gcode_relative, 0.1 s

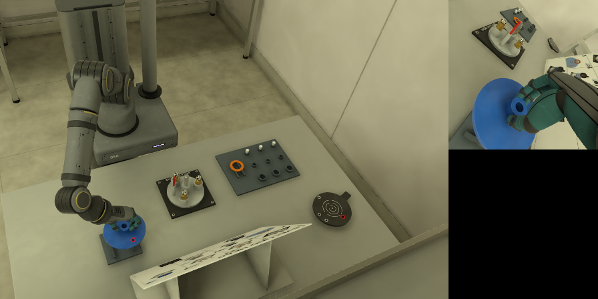R 489 -92 82, 0 0 -100, 12 99 0, 24, tips 13 21 104, 20 58 105, 5 57 105. Base. Camera 1074 -185 1085, -56 36 -75, 42 90 12

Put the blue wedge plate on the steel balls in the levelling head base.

G91 G1 X-3.8 Y8.3 Z5.5 A0.1 B0.1 C-4.1 S8.9
M100 (index) -0.9 -1.1 -0.1
M100 (middle) 0.0 -1.0 0.0
